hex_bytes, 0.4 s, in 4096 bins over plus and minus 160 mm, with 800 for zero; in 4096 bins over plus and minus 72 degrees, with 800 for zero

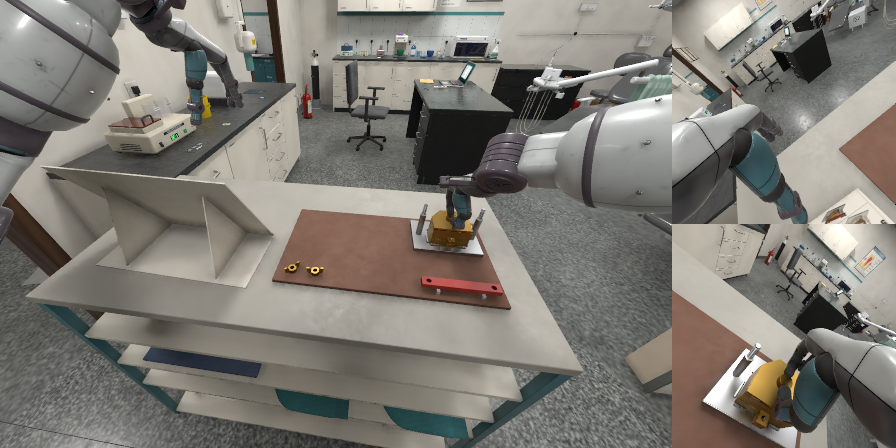R 316 426 544, 7 100 0, 13 -1 99, 7, tips 25 39 133, 26 79 135, 8 56 78. L -268 160 617, 0 100 0, -29 0 -96, 119, tips 21 14 152, 30 -130 154, 6 -130 154. Camera 508, 0 63 78, 100 0 0

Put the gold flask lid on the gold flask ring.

80580681F800800800EF17E16F28897D88FB879800800800800800800800800800000800800800800800800800800800
